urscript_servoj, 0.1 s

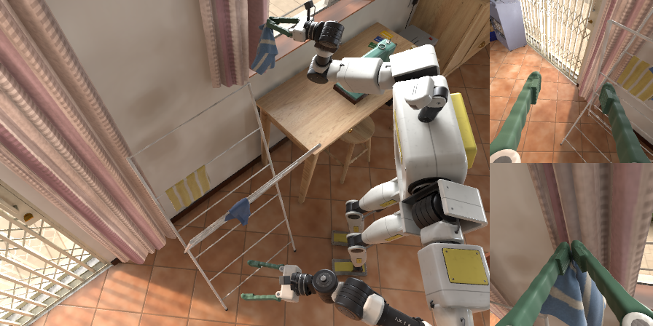R joints 81 25 -13 128 -13 -113 36, 605 -397 1533, 89 -43 -15, -43 -90 0, 1. L joints 127 93 -104 122 -32 -21 102, 604 519 1266, 91 -8 -42, -9 -100 0, 90. Torso joints 538. Camera 554 772 2408, 8 -51 -85, -99 -10 -4
servoj([1.4072, 0.4368, -0.2236, 2.2367, -0.2249, -1.9693, 0.6276]) # right
rq_move(252) # right
servoj([2.2157, 1.6234, -1.8099, 2.1249, -0.5567, -0.3608, 1.7798]) # left
rq_move(71) # left
set_torso([0.538])

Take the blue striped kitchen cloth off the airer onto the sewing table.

servoj([1.2675, 0.5332, -0.1881, 2.3341, -0.2256, -1.9454, 0.6866]) # right
rq_move(255) # right
servoj([2.2156, 1.6230, -1.8098, 2.1263, -0.5571, -0.3639, 1.7809]) # left
rq_move(72) # left
